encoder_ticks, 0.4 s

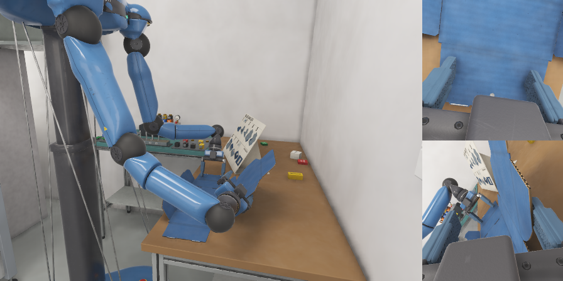R joints 20 19 53 85 -96 -65, 547 -151 147, 23 97 -5, 69 -20 -69, 94. L joints 19 4 85 23 -99 -113, 429 242 20, -4 -42 -91, -99 10 0, 94. Torso joints 809. Base. Camera 513 -943 507, -8 96 -25, 100 9 3
2276,2264,2651,3017,961,1314,94,2260,2093,3016,2309,919,766,94,809,0,0,2048

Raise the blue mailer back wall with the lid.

2281,2234,2708,3014,936,1261,94,2260,2094,3011,2308,924,764,94,808,0,0,2048
